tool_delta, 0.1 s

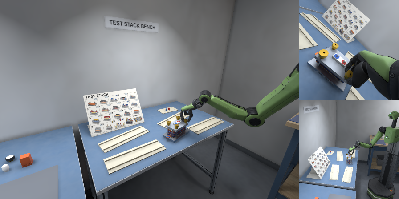R 256 450 859, 2 100 2, -76 0 65, 15, tips 6 31 123, 25 59 125, 3 63 125, -10 41 58. Base. Camera 559, 0 32 95, 100 -1 0

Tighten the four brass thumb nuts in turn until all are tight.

R496502498499513521486t517538482i495484493m502482491r500500499 B500500500
